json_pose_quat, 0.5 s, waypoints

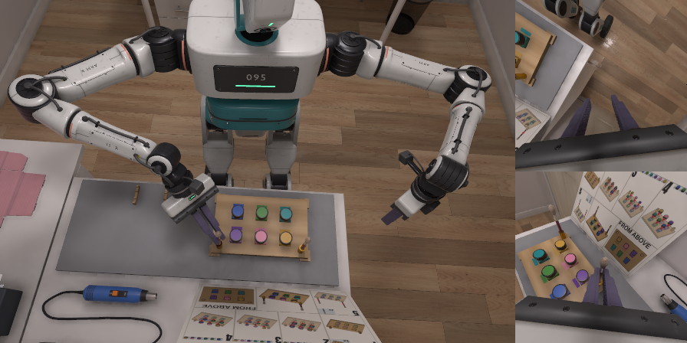R 482 -96 123, 49 44 -75, 66 -75 0, 9. L 420 388 129, 0 0 -100, -61 80 0, 49. Base. Camera 706 -35 989, -43 5 -90, 2 100 5
{"right": {"position": [0.482, -0.096, 0.123], "rotation": [0.124, -0.875, -0.332, -0.329], "gripper": 0.009}, "left": {"position": [0.420, 0.388, 0.129], "rotation": [0.001, -0.319, 0.948, -0.002], "gripper": 0.049}, "base": [0.000, 0.000, 0.000]}

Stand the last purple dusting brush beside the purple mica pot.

{"right": {"position": [0.478, -0.099, 0.102], "rotation": [0.138, -0.864, -0.326, -0.357], "gripper": 0.000}}
